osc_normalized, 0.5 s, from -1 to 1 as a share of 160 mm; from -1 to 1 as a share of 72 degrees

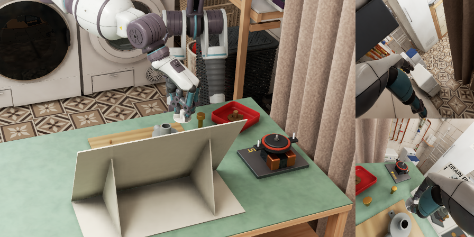R 800 -166 149, -1 0 -100, 69 72 0, 0, tips 21 44 152, 24 74 154, 9 55 79. L 572 775 199, 0 0 -100, -100 0 0, 119, tips 21 13 152, 30 -130 154, 6 -130 154. Camera 2231 -368 1035, -84 11 -53, 12 99 2

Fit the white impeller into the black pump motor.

[0.168, 0.682, -0.005, -0.001, 0.000, -0.063, 1.00, 0.000, 0.000, 0.000, 0.000, 0.000, 0.000, 0.000, 0.000, 0.000, 0.000, 0.000, 0.000, 0.000, 0.000, 0.000, -1.00, 0.000, 0.000, 0.000, 0.000, 0.000, 0.000, 0.000, 0.000, 0.000]
